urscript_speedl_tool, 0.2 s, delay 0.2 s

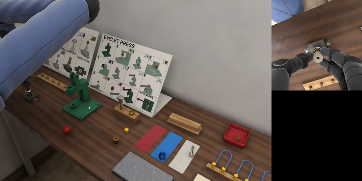R -550 673 997, 0 100 1, -48 0 88, 13, tips 0 -19 176, 15 17 178, -15 17 178. Base. Camera 763, 0 58 81, 100 0 0

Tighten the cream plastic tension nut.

speedl(in_tool([0.000, 0.000, 0.000, 0.00, 0.00, 0.00]), a=5)
rq_move(210)
set_thumb([0.000, -0.022, 0.000])
set_index([0.000, 0.024, 0.001])
set_middle([0.000, 0.027, 0.001])
set_base([0.000, 0.000, 0.00])
